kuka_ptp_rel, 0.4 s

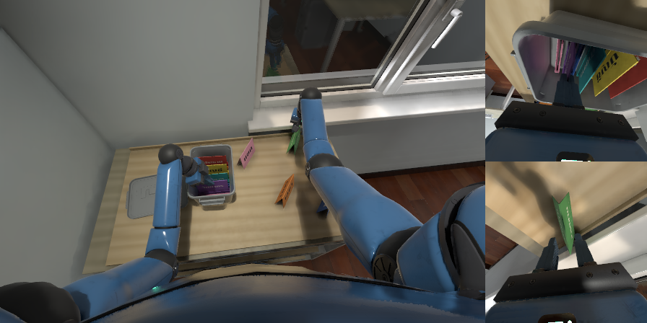R joints 11 44 51 -3 -85 17, 698 -353 138, 15 -8 -98, 48 88 0, 34. L joints -7 10 100 26 -106 -77, 484 74 126, -1 -43 -90, 100 -3 0, 1. Torso joints 742. Base. Camera 98 -9 855, 54 -7 -84, -13 -99 0

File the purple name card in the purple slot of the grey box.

R: PTP_REL {A1 0.03, A2 1.37, A3 -8.18, A4 -0.05, A5 6.87, A6 0.33}
L: PTP_REL {A1 -0.02, A2 -1.26, A3 -1.46, A4 -0.45, A5 3.29, A6 0.59}
L: GRIP(0.0)
